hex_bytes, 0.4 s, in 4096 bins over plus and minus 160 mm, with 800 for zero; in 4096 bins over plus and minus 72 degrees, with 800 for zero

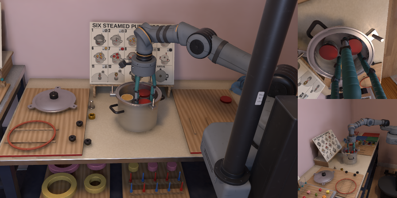R 16 732 1140, 0 100 1, 54 1 -84, 70. Base. Camera 864, 4 54 84, 100 -7 0

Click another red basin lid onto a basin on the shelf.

80080180A80080080068C800800800
